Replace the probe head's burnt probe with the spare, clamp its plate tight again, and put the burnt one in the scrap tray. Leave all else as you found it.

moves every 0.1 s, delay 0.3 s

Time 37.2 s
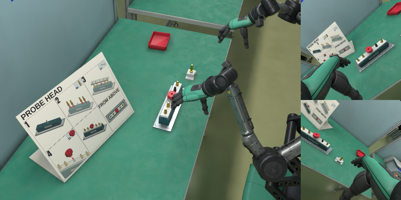C545 R591699539500600500408500540096t515488623i521606624m504606625r487607622l472604602e665688587 L538713457500600500592500460096t515512623i521394624m504394625r487393622l472396602e600723402

hold
B502500500
B507501500
B514502500
B521503500
B527503500
B533504500
B536504500
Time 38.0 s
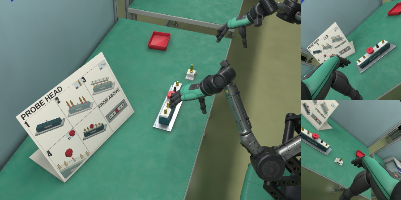C545 R587699541500600500408500540096t515488623i521606624m504606625r487607622l472604602e661688588 L534712458500600500592500460096t515512623i521394624m504394625r487393622l472396602e595723403

B539505500
B539505500
B539505500
L500500500 B537504500
B534504500
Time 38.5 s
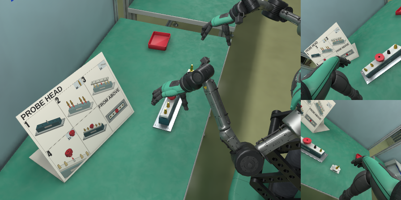C545 R569699546500600500408500540096t515488623i521606624m504606625r487607622l472604602e643688593 L517712463500600500592500460096t515512623i521394624m504394625r487393622l472396602e578723408

B528504500
B522503500
B516502500
R503498499
hold
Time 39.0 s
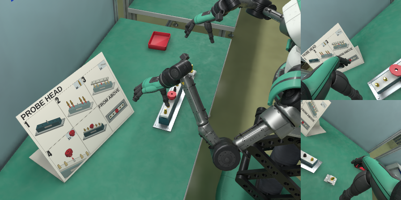C545 R554699550500600500408500540096t515488623i521606624m504606625r487607622l472604602e630688597 L502713468500600500592500460096t515512623i521394624m504394625r487393622l472396602e565723412

hold
hold
hold
hold
hold
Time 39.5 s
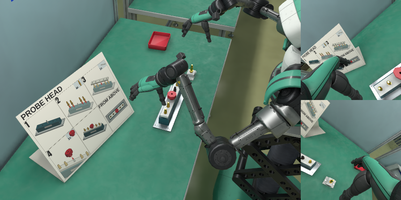C545 R552699551500600500408500540096t515488623i521606624m504606625r487607622l472604602e626688598 L500712468500600500592500460096t515512623i521394624m504394625r487393622l472396602e561723413

hold
hold
Lm500503500
Li498500500m500520498r500513502l500503502
Li496500500m500547483r501546492l502524507
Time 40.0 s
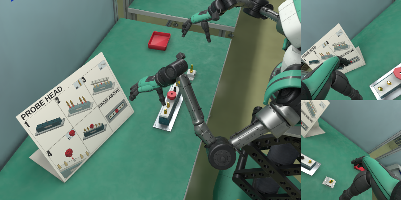C545 R552699551500600500408500540096t515488623i521606624m504606625r487607622l472604602e626688598 L500713468500600500592500460096t515512623i521394624m504394625r487393622l472396602e561723413

Li495500500m502554459r502560468l506556494
Lm503537455r502547450l507559464
Li498500500m502513470r502518457l504535454
Lr501503478l501506469
Lm500500496l500499487
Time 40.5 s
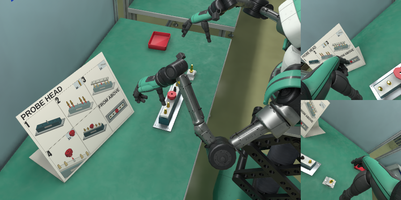C545 R552699551500600500408500540096t515488623i521606624m504606625r487607622l472604602e626688598 L500713468500600500592500460075t515512623i516395624m505450595r488451600l476442604e561723413

Lt500499500i500501500r500500497
L506501506t500494502i500507502
L513502513500499500500t500489501i500511501
L522503523500498500500t500485501i500515501e499500501
L528503530500498500500i500512500e496492494
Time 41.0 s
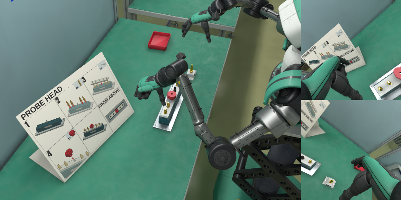C545 R552699551500600500408500540096t515488623i521606624m504606625r487607622l472604602e626688598 L500713468500600500592500460070t515511623i515396624m506456574r490460567l479461560e561723413

L534503535500498500500t500491500i500505500e493485491
L536504536500498500500t500496500i500503500e491482495
L534510535500498500500t500495500i500505500l500499499e493490503
L529517532500498500500t500501500i499500500e497502512
L520523525501498499500t500497500i500504500e502510511
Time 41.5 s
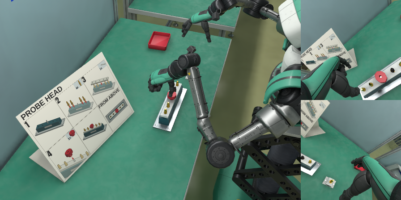C545 R552699551500600500408500540096t515488623i521606624m504606625r487607622l472604602e626688598 L514715484500600500593500463043t515493625i515413626m506456574r490460566l479461560e559719412

L510525515t499500500i500499500
L504519506500499500500
L501509502t500501500
hold
L500500500
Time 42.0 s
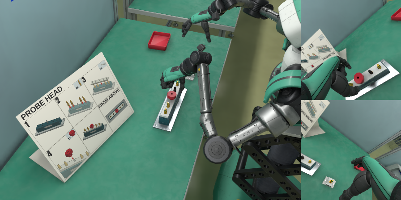C545 R552699551500600500408500540096t515488623i521606624m504606625r487607622l472604602e626688598 L523725494500600500594500466041t515491625i515416626m506456574r490460566l478461559e560722415

hold
L500501499t500498500i500503500
L500503499t500497500i500504500
L500505500t500497500i500504500
L501508501t500497500i500503500
L501510501501500499500t500497500
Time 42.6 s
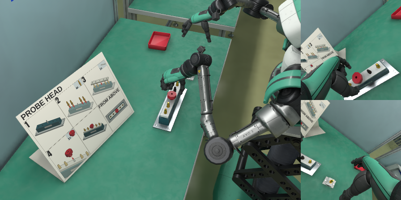C545 R552699551500600500408500540096t515488623i521606624m504606625r487607622l472604602e626688598 L523726494500600500594500466040t515491625i515417626m506456574r490460566l478461559e560722415

L501511501t500501500
L500510500t500493499i500509499m500500499r500500499
L500509500t500498500i500501500m500501500r500500501
L500507500t500499500i500498500r500500501
Lm500500501
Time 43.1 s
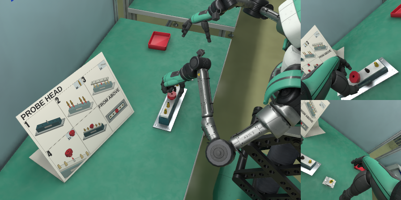C545 R552699551500600500408500540096t515488623i521606624m504606625r487607622l472604602e626688598 L523731495501600500594500466032t515487625i515423625m506456574r490460566l478461559e562724413

hold
Lr500500499
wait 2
Lt500496500i500504500
Lt500495500i500505500
Lt500495500i500505500
Lt500495500i500505500
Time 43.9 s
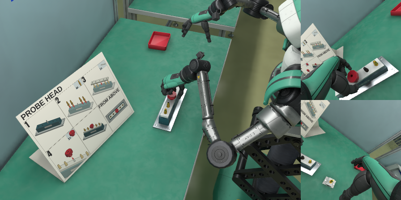C545 R552699551500600500408500540096t515488623i521606624m504606625r487607622l472604602e626688598 L523733495500600500594500466032t515485625i515421625m506457575r490460566l478460559e562725413

Lt500496500i500505500
Lt500501500i500505500
Lt500496499i500504499
Lt501490498i501509498m500500497r500500498l501500499
Lt501485497i502513497r500500497l501500497
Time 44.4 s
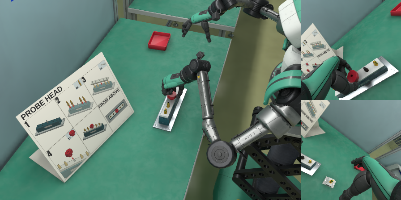C545 R552699551500600500408500540096t515488623i521606624m504606625r487607622l472604602e626688598 L523733495500600500594500466023t515481625i515428626m506457575r490460566l478460559e562725413

Lt501485497i502513497m500500497r500500497
Lt501485497i501514497m500500497r500500497l501500498
Li501514497m500500497r500500497l500500498
Lm500500497r500500497l500500498
Lt501488498i502511498m500500497r500500497l500500498
Lt501493499i501506499m500500497r500499497l500499498
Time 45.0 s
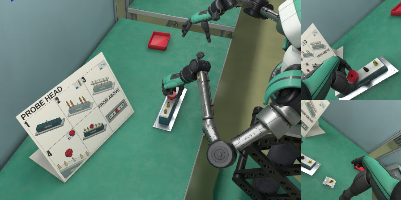C545 R552699551500600500408500540096t515488623i521606624m504606625r487607622l472604602e626688598 L523733494500600500594500466021t515479624i515429625m506456570r490460562l479460556e563725413

Lm500500497
Lm500499498r500499499l500499499
Lr499498500
hold
hold
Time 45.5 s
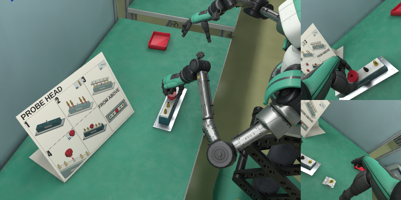C545 R552699551500600500408500540096t515488623i521606624m504606625r487607622l472604602e626688598 L523733494500600500594500466022t515479624i515429625m507456565r490459558l478459553e562725413

L501500500500498500500
L501500500500492500500
L500500500500487500500
L500499500499484500500
L500499500499483500500i501507499m500500501
L500499501500483500500t502491499i501509499m499500500r500500499
L500500501500483500500t503489498i501510498m500500499l500500499
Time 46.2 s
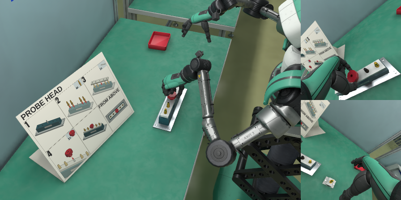C545 R552699551500600500408500540096t515488623i521606624m504606625r487607622l472604602e626688598 L523733495500600501597500475022t514479624i515429625m506455564r490458558l478459552e562726415

L500499500500486500500t503488498i501511498r500499498l500499499
L501499500500488500500t504486497i501512497m500500499
L500500500500490500500m500500499
L500500500499490500500t503491498i501508498
L500499500500490500500t503493499i501506499
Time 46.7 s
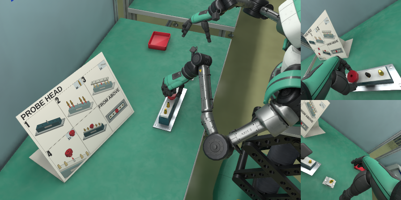C545 R552699551500600500408500540096t515488623i521606624m504606625r487607622l472604602e626688598 L523733495500600501600499503022t514479624i515429625m506455564r490458557l478459552e561727422

L500499500500489500500t503494499m500500501r500500501l501501501
L500499500500488499500i500506499r500501501
L500499500500488499500
L500499500500488500500m500500501
L500499500500487500500
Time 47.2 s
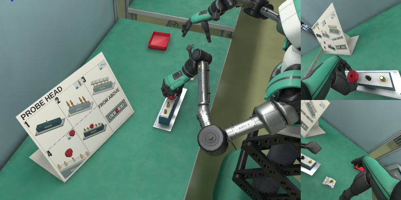C545 R552699551500600500408500540096t515488623i521606624m504606625r487607622l472604602e626688598 L524733495500600500598500521022t515479624i515429625m506455563r490457556l478458551e553713419

L500498499500486500500
L500499500500485499500
L500499500500484499500
L500498500500484500500
L500498500500484500500
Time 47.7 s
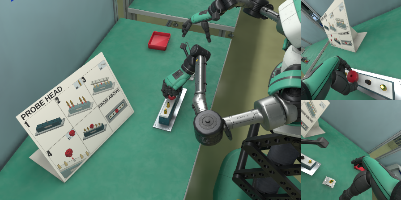C545 R552699551500600500408500540096t515488623i521606624m504606625r487607622l472604602e626688598 L523733495500600500591500542022t516479624i515429625m506455565r490458557l478459552e548697421

L500498500500488500500
Lt500493499i501506499
hold
hold
L500499500500497500500
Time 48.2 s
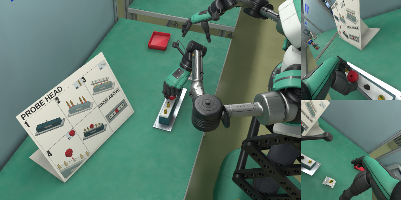C545 R552699551500600500408500540096t515488623i521606624m504606625r487607622l472604602e626688598 L523732495500600500576500565022t516479624i515429625m506455565r490458557l478459552e546685426

L500499500500488500500
L500499500500480500500
L500499500500476500500
L500498500500475500500
L501498500500474499500
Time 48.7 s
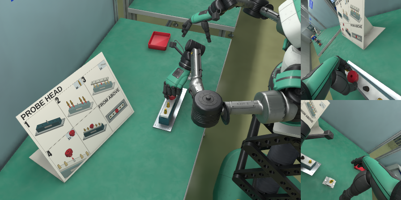C545 R552699551500600500408500540096t515488623i521606624m504606625r487607622l472604602e626688598 L523732495500600501566500575022t514479624i515429625m506455565r490458557l478459552e545681429

L501498500500477499500t503493499
L500499500499486500500
hold
L500499500500500500500
hold
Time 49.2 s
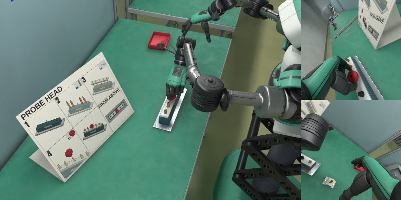C545 R552699551500600500408500540096t515488623i521606624m504606625r487607622l472604602e626688598 L523732495500600501535499594022t515479624i515429625m506455565r490458557l478459552e546674436

L500500500500500500500
Lt501497500i500503500
Lt500501500i500499500
Li500499500
Lt500502500i500498500
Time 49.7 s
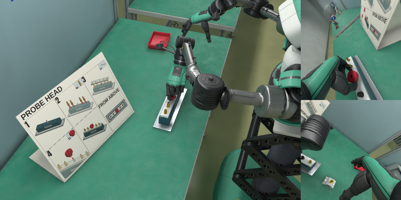C545 R552699551500600500408500540096t515488623i521606624m504606625r487607622l472604602e626688598 L523732495500600500533500594022t515479624i515429625m506455565r490458557l478459552e546673437

Lt500502500i500498500
Lt500504500i500496500
Li500496500m500501504r500501502l500501502
Lm500500506r500503504l500501504
Lm500500506r500501506l500501503
Lm500500505
Lr500499503l500500502
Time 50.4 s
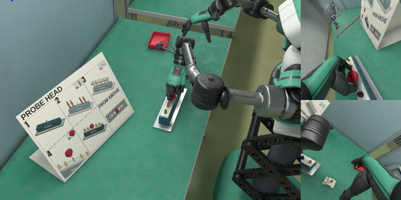C545 R552699551500600500408500540096t515488623i521606624m504606625r487607622l472604602e626688598 L523732495500600500533500594029t514483624i515424626m506456566r490458558l478459553e546673437

Lr500500502
Lm500500501r500500502
Ll501500502
hold
L500499500500504500500
L500499500500515500500l500501501
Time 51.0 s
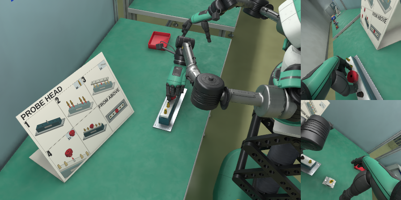C545 R552699551500600500408500540096t515488623i521606624m504606625r487607622l472604602e626688598 L523732495500600500533500594030t514484624i515423626m506456574r490459566l478460558e546673437

L500499499500527500500
L501500499500533500500
L501500499500534500500
L501500500501533500500
L500499500501533500500
L500499500500533500500
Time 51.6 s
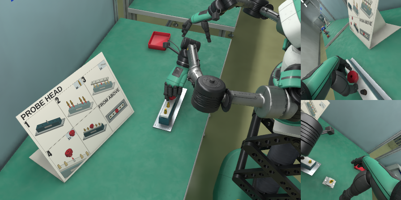C545 R552699551500600500408500540096t515488623i521606624m504606625r487607622l472604602e626688598 L523732495500600500565500576030t514484624i515423626m506456574r490459566l478461560e546671430

L500499500500533500500
L500500500500533500500
L500500500501534500500
L500500500501534500500
L500500499501533500500
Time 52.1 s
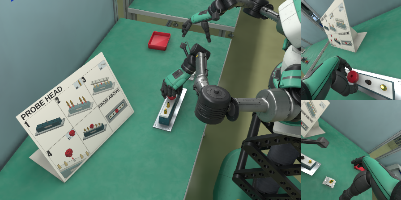C545 R552699551500600500408500540096t515488623i521606624m504606625r487607622l472604602e626688598 L523732495500600500594500534030t514484624i515423626m506456574r490459566l478461560e548671419

L500500499501533500500
L501500499501533500500
L501499500501534500500
L500499500500534500500
L499499499500533500500
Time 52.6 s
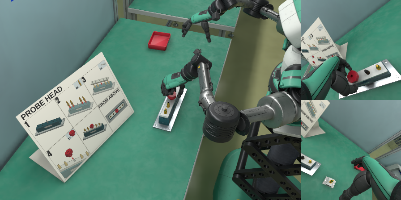C545 R552699551500600500408500540096t515488623i521606624m504606625r487607622l472604602e626688598 L523732495500600500597500477030t514484624i515423626m506456574r490459566l478461560e552673403

L499500499501532500500
L499500500501532500500
L499500500501531500500
L500500500500531500500
L500499500500530500500
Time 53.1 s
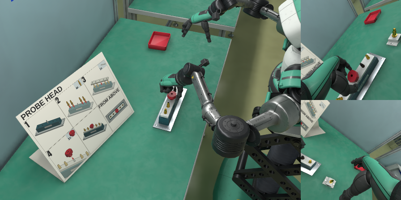C545 R552699551500600500408500540096t515488623i521606624m504606625r487607622l472604602e626688598 L523732495500600500564500424030t514484624i515423626m506456574r490459566l478461560e558677392

L500499500500531499500
L500500500500531499500
L500500500501532500500
L500500500501532500500
L501500500500533500500
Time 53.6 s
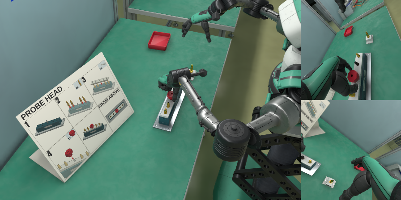C545 R552699551500600500408500540096t515488623i521606624m504606625r487607622l472604602e626688598 L523732495500600500522500402030t514484624i515423626m506456574r490459566l478461560e558679393

L501500500500526500500
hold
hold
hold
L500499500500500500500
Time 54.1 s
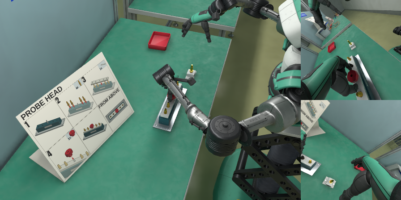C545 R552699551500600500408500540096t515488623i521606624m504606625r487607622l472604602e626688598 L524732495501600500470501405030t514484624i515423626m506456574r490459566l478461560e553682400

hold
L500500500
hold
hold
Lt501499500i500501500
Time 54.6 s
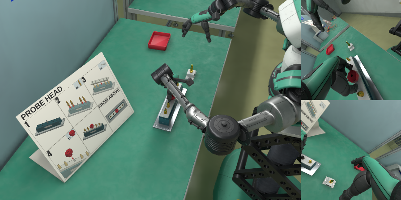C545 R552699551500600500408500540096t515488623i521606624m504606625r487607622l472604602e626688598 L523732495501600501467501406030t514484624i515423626m506456574r490459566l478461560e553682400

Lt501495500i500506500
hold
Lt500495500i500506500
Lt500496500i500501500
Lt500496500
Lt500498500i500505499
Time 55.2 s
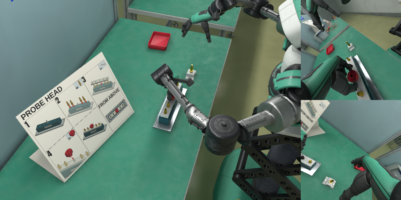C545 R552699551500600500408500540096t515488623i521606624m504606625r487607622l472604602e626688598 L523732495501600501467501406023t515480624i515427626m506456574r490459566l478461560e553682400

Lt500493499i501511498m500500498r500500498l501499499
Lt501488497i502516496m500500497r500500497l501499497
Lt501487497i502516496m500500497r500500497
Lt501486497i502516496m500500497r500500497l501500497
Lm500500497r500500497
Lm500500497r500500497l500500498
Lm500500497r500500497l500500498
hold
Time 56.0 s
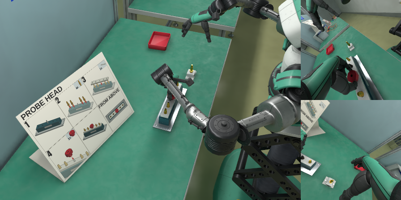C545 R552699551500600500408500540096t515488623i521606624m504606625r487607622l472604602e626688598 L523732495501600500467501406020t515477624i515429625m506456570r490459562l479460556e553682400

Lm500500497r500499497l500499498
hold
hold
Lm500499498r500499499l500499499
hold
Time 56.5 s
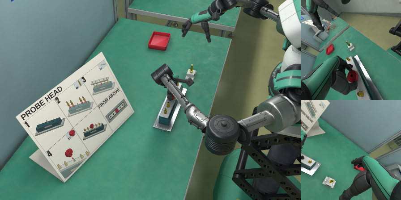C545 R552699551500600500408500540096t515488623i521606624m504606625r487607622l472604602e626688598 L523732495501600500467501406020t515477624i515429625m506456565r490459558l478460553e553682400

hold
L500499500500497500500r499499499l500500499
L500499499500483500500
L500499500500468500500
L500499500500460500500
L500499500500463500500
L500499500500467500500
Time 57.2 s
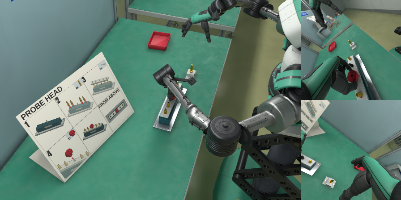C545 R552699551500600500408500540096t515488623i521606624m504606625r487607622l472604602e626688598 L523732495501600500488500401021t515478624i516429625m506455563r489457556l478459551e555682397

L500499500500470500500
L500499500500471501500
L500499500500469500500
L500500500500464500500
L500500500500461500500
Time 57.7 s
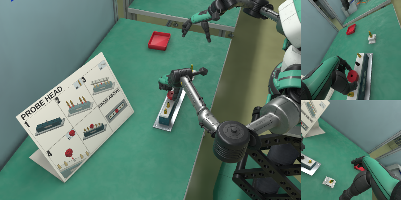C545 R552699551500600500408500540096t515488623i521606624m504606625r487607622l472604602e626688598 L523732495500600500543500410021t515478624i516430625m506455563r489457556l478459551e558680392

L500499500500460500500
L499499500500461500500
L500499501499463500500
L500499501499463500500
L500499500499463500500
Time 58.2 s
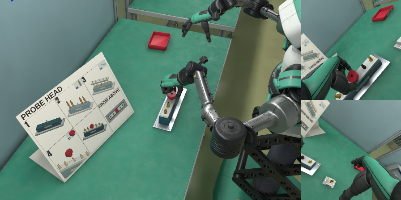C545 R552699551500600500408500540096t515488623i521606624m504606625r487607622l472604602e626688598 L523732495501600501586500448021t515478624i516430625m506455563r489457556l478459551e556679395

L500499500499462500500
L500499500499462500500t503485497i501514497
L500499501500463500500
L500500501500468500500
L500500501499472499500
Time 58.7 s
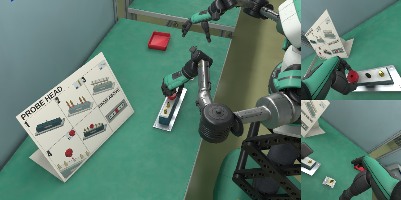C545 R552699551500600500408500540096t515488623i521606624m504606625r487607622l472604602e626688598 L523732495500600501599500516021t514479624i516430625m506455563r489457556l478459551e548679413

L501500500499474499500
L501500500499474499500
L501500500500474499500
L500500500500472499500
L500500500500470500500
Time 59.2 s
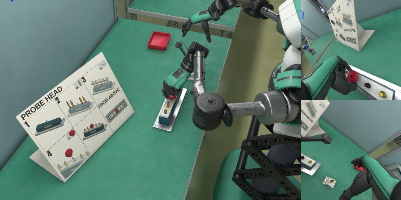C545 R552699551500600500408500540096t515488623i521606624m504606625r487607622l472604602e626688598 L523732495499600500582500558021t514478624i515430625m506455563r489457556l478459551e546681423

L500499500499468500500
L500500500499471499500t504484497
L500500500500481499500
hold
L500500500
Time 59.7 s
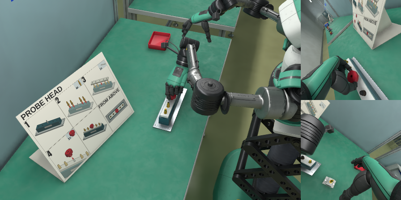C545 R552699551500600500408500540096t515488623i521606624m504606625r487607622l472604602e626688598 L524732495499600500539501592021t514478624i515430625m506455563r489457556l478459551e546674436

hold
L500500500500500500500
hold
L500499500
Le501494501
L500498500
Le501493501
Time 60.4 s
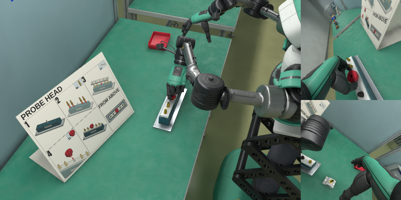C545 R552699551500600500408500540096t515488623i521606624m504606625r487607622l472604602e626688598 L524732494500600500533500594021t515478625i515430625m506455563r489457556l478459551e546673437

L500500500
hold
hold
hold
hold
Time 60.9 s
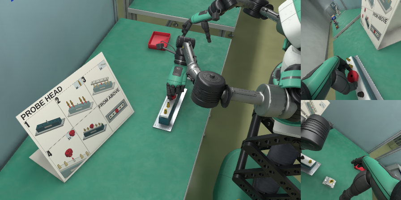C545 R552699551500600500408500540096t515488623i521606624m504606625r487607622l472604602e626688598 L524732494500600500533500594021t515478625i515430625m506455563r489457556l478459551e546671437

hold
hold
hold
hold
Lt500486497i502515496
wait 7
Lt501491498i502509498
Lt500499500i500502500
Lt500501500i500499500
Lt500501500i500499500
Lt500502500i500498500
Lt500502500i500498500
Lt500505500i500494500m500501503r500501502l501501502
Lt500503500i500495500m500501506r500501504l500501503
Li500497500m500500506r501503505l501503504
Lm500500506r500501506l501501505
Lm500500505
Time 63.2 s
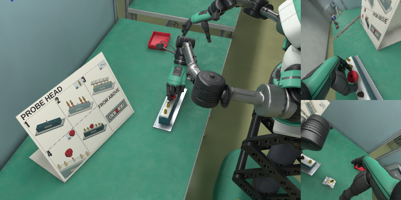C545 R552699551500600500408500540096t515488623i521606624m504606625r487607622l472604602e626688598 L524732495500600500533500594029t515484625i515424626m506456565r490458557l478459552e546671437

Lm500501504r500499503l500499503
Lr500500502l500500502
Lm500500501r500500502
hold
hold
L500500500500505500500
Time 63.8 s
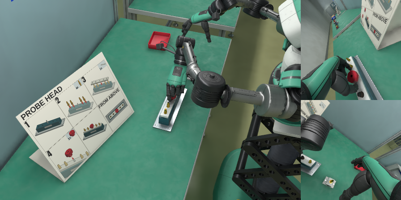C545 R552699551500600500408500540096t515488623i521606624m504606625r487607622l472604602e626688598 L524732495500600500533500594030t515484625i515422626m506457574r490459566l478461559e546671437

L500500500500517500500l501500501
L500499500500527500500
L500499500500533500500
L500499500501534500500
L500500500501534500500
L500500500500533500500
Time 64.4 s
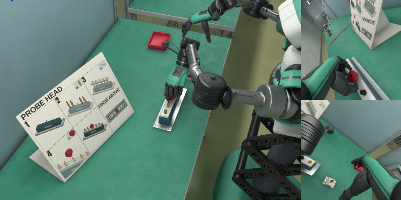C545 R552699551500600500408500540096t515488623i521606624m504606625r487607622l472604602e626688598 L523732495500600500561500580030t515484625i515422626m506457574r490459566l479461560e546669432

L500500500500533501500
L501500499500533500500
L501499499501533500500
L500499500501533500500
L500499500501533500500
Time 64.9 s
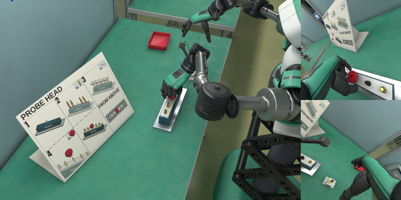C545 R552699551500600500408500540096t515488623i521606624m504606625r487607622l472604602e626688598 L523732495500600500592500538030t515484625i515422626m506457574r490459566l479461560e548669422

L500500500500533500500
L500500500500534500500
L500499500501534500500
L500499499501533500500
L500500499501533500500
